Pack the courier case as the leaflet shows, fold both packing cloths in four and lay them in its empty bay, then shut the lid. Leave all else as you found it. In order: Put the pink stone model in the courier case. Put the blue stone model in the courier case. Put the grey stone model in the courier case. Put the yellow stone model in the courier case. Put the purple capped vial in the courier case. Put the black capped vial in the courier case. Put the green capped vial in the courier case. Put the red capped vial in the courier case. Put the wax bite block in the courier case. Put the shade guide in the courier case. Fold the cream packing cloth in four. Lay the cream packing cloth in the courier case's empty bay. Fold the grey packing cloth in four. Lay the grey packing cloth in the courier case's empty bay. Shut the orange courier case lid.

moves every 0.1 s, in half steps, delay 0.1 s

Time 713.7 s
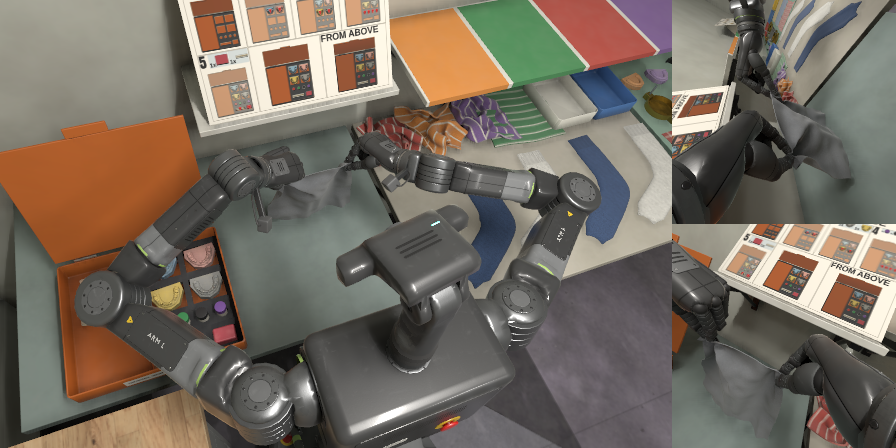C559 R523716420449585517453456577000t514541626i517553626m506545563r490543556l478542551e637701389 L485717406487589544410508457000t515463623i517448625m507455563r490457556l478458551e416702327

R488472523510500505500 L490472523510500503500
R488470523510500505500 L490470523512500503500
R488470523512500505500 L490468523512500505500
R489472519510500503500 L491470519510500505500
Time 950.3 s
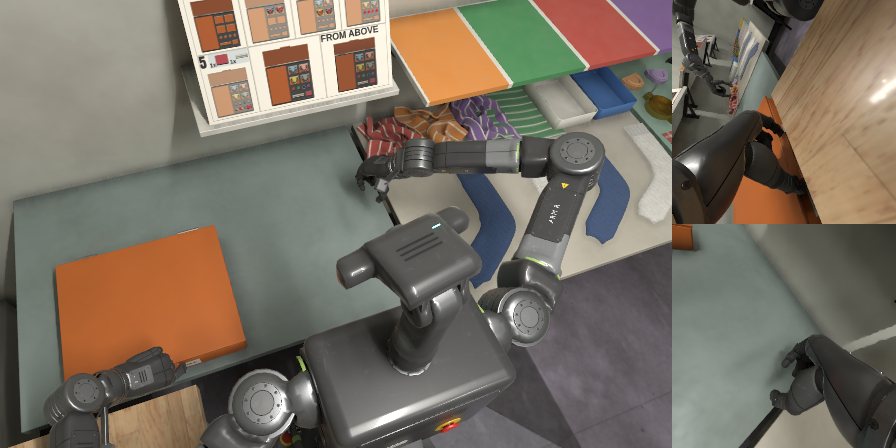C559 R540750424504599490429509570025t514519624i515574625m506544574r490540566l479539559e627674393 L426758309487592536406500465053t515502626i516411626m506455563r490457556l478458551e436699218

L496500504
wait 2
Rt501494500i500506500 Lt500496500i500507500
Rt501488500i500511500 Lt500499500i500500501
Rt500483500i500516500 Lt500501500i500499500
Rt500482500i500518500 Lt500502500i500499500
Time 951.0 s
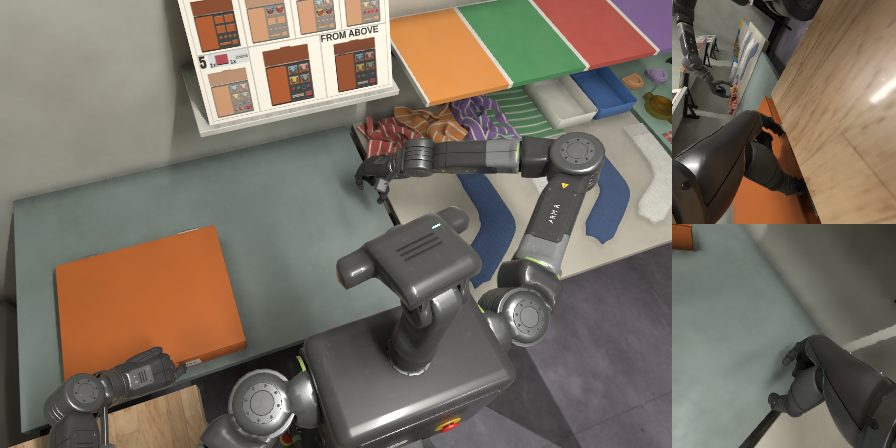C559 R540750424504599490429510570036t515512624i515582625m506544574r490540566l479539559e627674393 L426758309487592536406500465054t516502625i516410626m506455563r490457556l478458551e436699218

Rt500482500i500518499 Lt500503500i500499500
Rt500484499i500515498 Lt500503499i500499500
Lt500505499i500487498m500501504r500502504l500501503
Lt500506499i500485497m500502507
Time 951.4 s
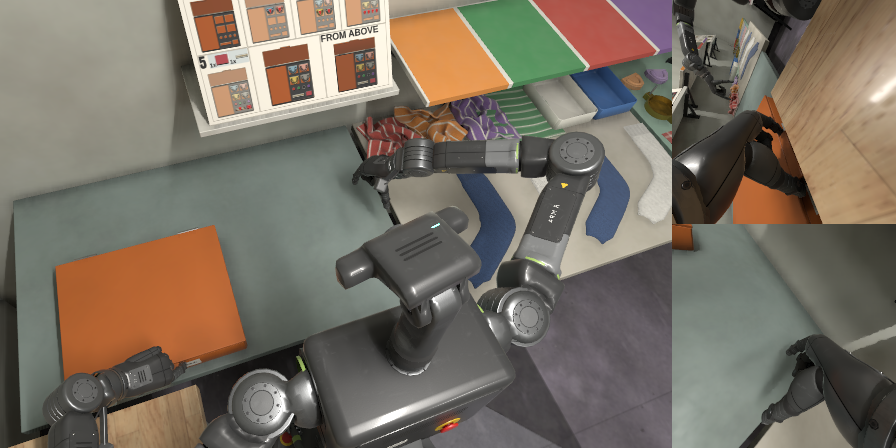C559 R539750424504599490429510570069t515490624i515604624m506544574r490540566l479539559e627674393 L426758310487592536406500465058t516505625i516407626m506455563r490457556l478458551e436699218

Lt500506499i500489498m500501509r500502507l501502506
Lr500500504l501501503
L502498500t499502499m500499504r500500504l500500503
Lm500500502l500500502
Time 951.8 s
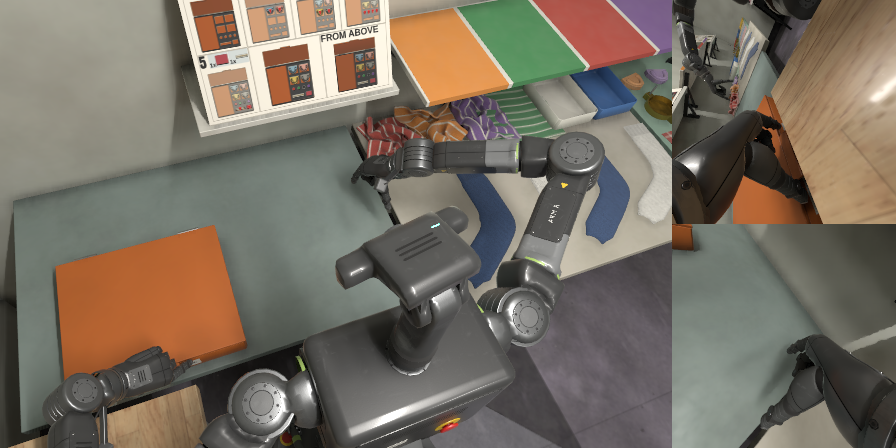C559 R539750424504599490429510570072t515488623i515606624m506544574r490540566l479539559e627674393 L426758310486592536406500465070t516511623i516394624m506457572r490459562l478460556e435699218

Lm500500502r500500502
Lt500501500r500500502
Ll501500501
Lr500501501
Lr500501501
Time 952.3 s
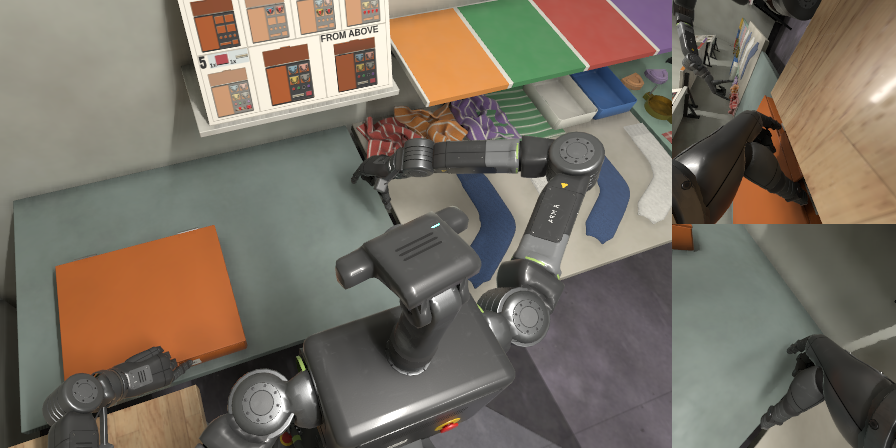C559 R539750424504599490429510570072t515488623i515606624m506544574r490540566l479539559e627674393 L426758310487592536406500465072t515513623i516394624m506457574r490459565l478460558e436699218

Ll500501501
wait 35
R502500502
R502500504 L500500504
R502500506
R502500504
hold
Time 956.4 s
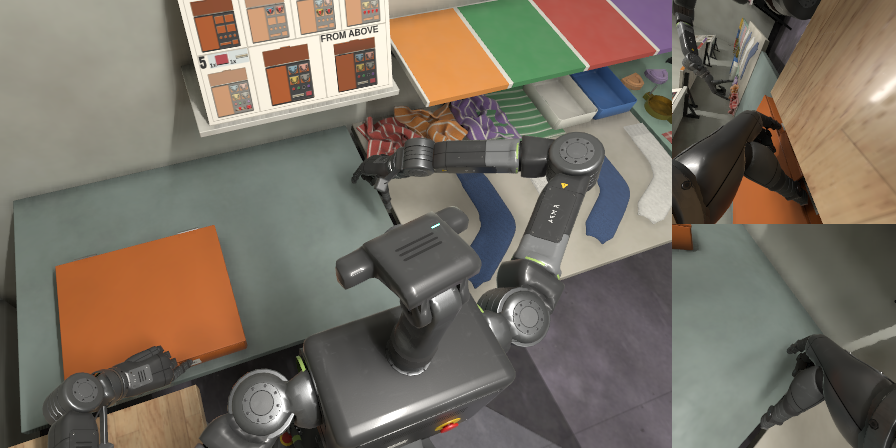C559 R540750424504599490429510570072t515488623i515606624m506544574r490540566l479539559e627674393 L426758310487592536406500465072t515512623i516394624m506457574r490460566l478461559e435699218

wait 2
L502490498
L502482496
L504478494
L504478494e511508493
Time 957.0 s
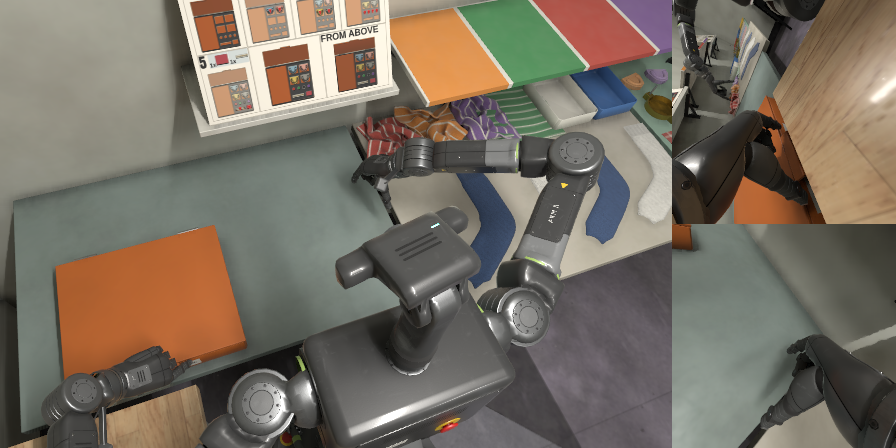C559 R540750425504599490429510570072t515488623i515606624m506544574r490540566l479539559e627674393 L426757309486592536406500465072t515512623i516394624m506457574r490460566l478461559e436699218

L504476494e511506493
L502472496
L500458500502500500500
L500444502504500500500
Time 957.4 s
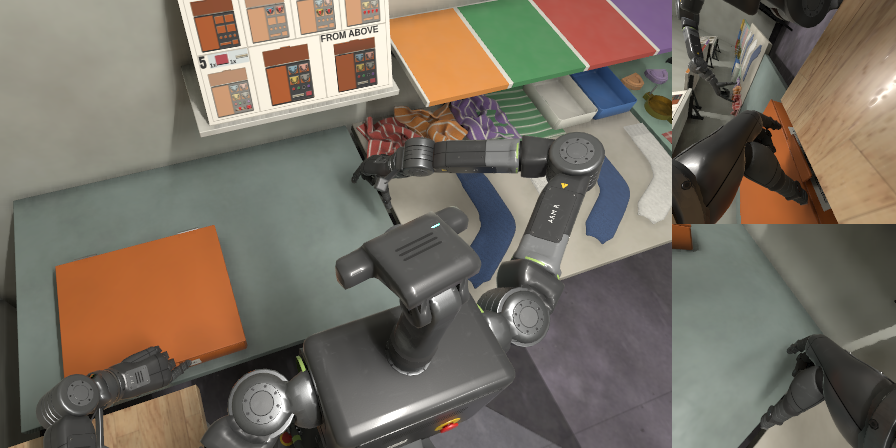C559 R540750425504599490429510570072t515488623i515606624m506544574r490540566l479539559e627674393 L426752308486592536406500465072t515512623i516394624m506457574r490460566l478461559e438699216

L500438504504500500500
L500438506504500502500
L497438508504500502500
L497440508
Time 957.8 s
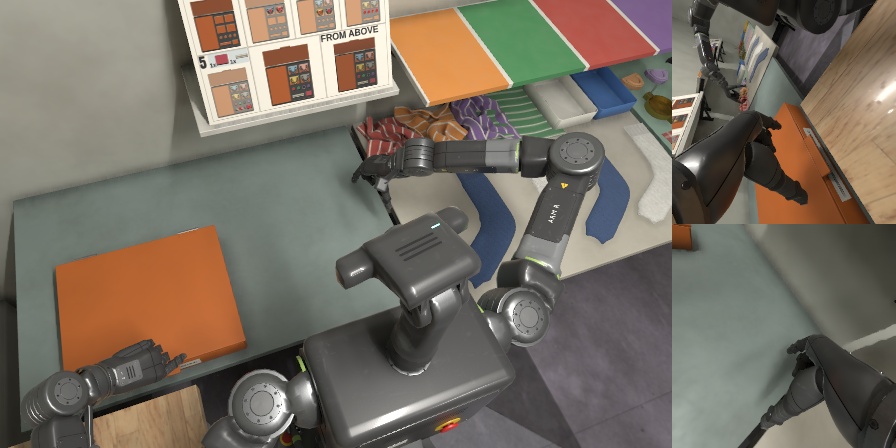C559 R540750425504599490429510570072t515488623i515606624m506544574r490540566l479539559e627674393 L426739308486591539406500465072t515512623i516394624m506457574r490460566l478461559e439699216

L499442508504500500500
L499446508504500500500e489504509
L500464506e492508505
L500486504
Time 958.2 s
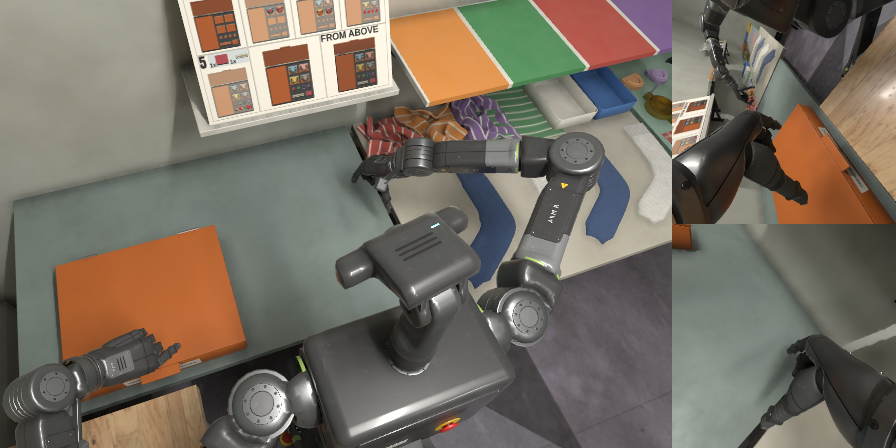C559 R540751425504599490429510570072t515488623i515606624m506544574r490540566l479539559e627674393 L426727310485590541406500465072t515512623i516394624m506457574r490460566l478461559e437699217

hold
hold
hold
hold
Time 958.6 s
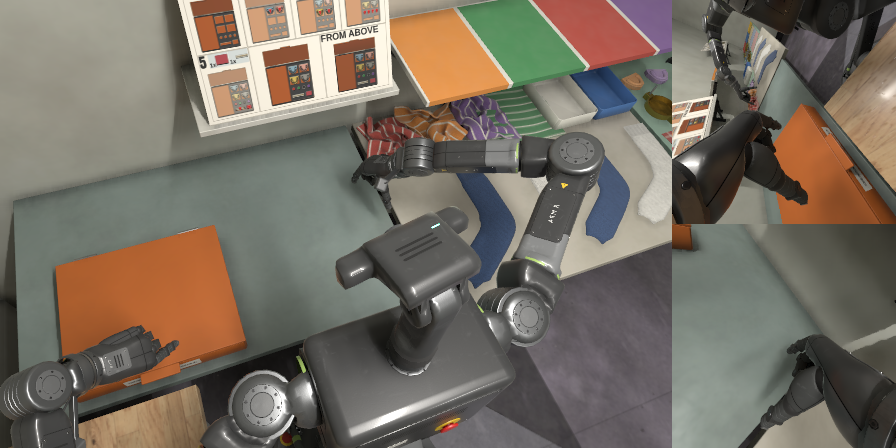C559 R540751425504599490429510570072t515488623i515606624m506544574r490540566l479539559e627674393 L425725310485590542406501465072t515512623i516394624m506457574r490460566l478461559e436699218

hold
hold
hold
hold
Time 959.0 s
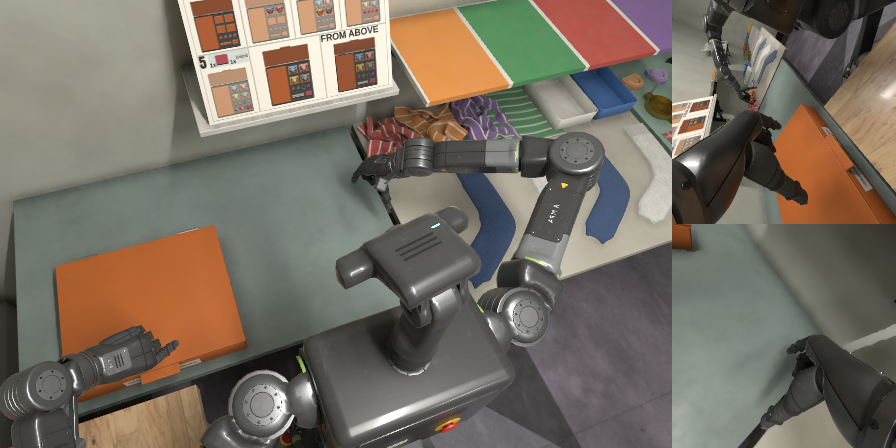C559 R540750425504599490429510570072t515488623i515606624m506544574r490540566l479539559e627674393 L425725310485590542406501465072t515512623i516394624m506457574r490460566l478461559e436699218

hold
hold
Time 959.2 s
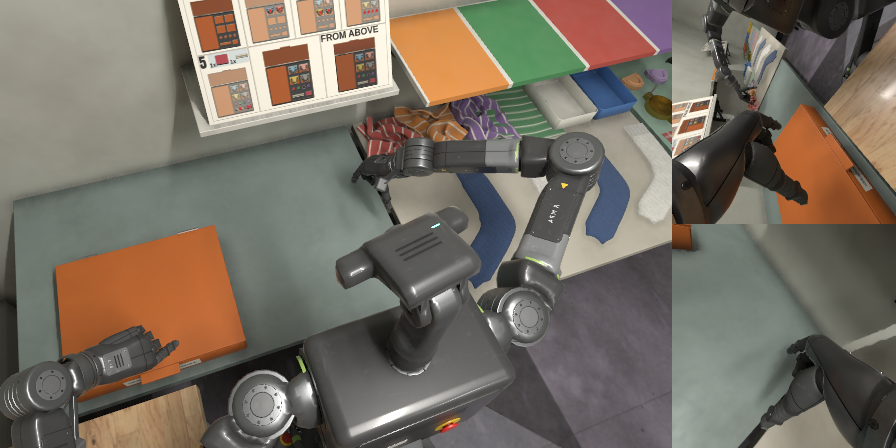C559 R540750425504599490429510570072t515488623i515606624m506544574r490540566l479539559e627674393 L425725310485590542406501465072t515512623i516394624m506457574r490460566l478461559e436699218

hold
hold
hold
hold
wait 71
done
